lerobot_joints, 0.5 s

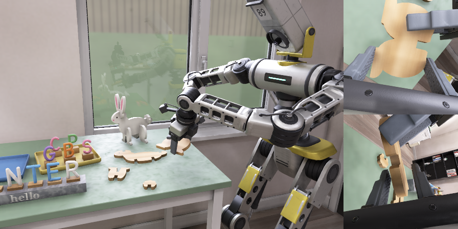R joints 44 70 -80 122 -42 -19 -154, 463 -165 880, 78 57 -26, 30 2 95, 36. L joints 70 2 -68 69 -97 85 -7, 456 -109 890, -16 -40 -90, -91 -30 29, 81. Torso joints 370. Base. Camera 967 653 1267, -50 -82 -28, -86 52 2
{"right_j1.pos": 44.3, "right_j2.pos": 70.2, "right_j3.pos": -80.0, "right_j4.pos": 121.7, "right_j5.pos": -41.7, "right_j6.pos": -19.1, "right_j7.pos": -154.4, "right_grip.pos": 33, "left_j1.pos": 70.4, "left_j2.pos": 1.8, "left_j3.pos": -68.2, "left_j4.pos": 68.9, "left_j5.pos": -96.7, "left_j6.pos": 84.7, "left_j7.pos": -7.2, "left_grip.pos": 73, "t1.pos": 369.8, "forward.pos": 0.0, "left.pos": 0.0, "turn_left.pos": 0.0}

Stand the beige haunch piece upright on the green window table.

{"right_j1.pos": 44.5, "right_j2.pos": 70.1, "right_j3.pos": -80.4, "right_j4.pos": 122.0, "right_j5.pos": -41.1, "right_j6.pos": -19.9, "right_j7.pos": -154.9, "right_grip.pos": 0, "left_j1.pos": 70.3, "left_j2.pos": 1.9, "left_j3.pos": -68.2, "left_j4.pos": 68.9, "left_j5.pos": -96.7, "left_j6.pos": 84.7, "left_j7.pos": -7.2, "left_grip.pos": 60, "t1.pos": 369.8, "forward.pos": 0.0, "left.pos": 0.0, "turn_left.pos": 0.0}
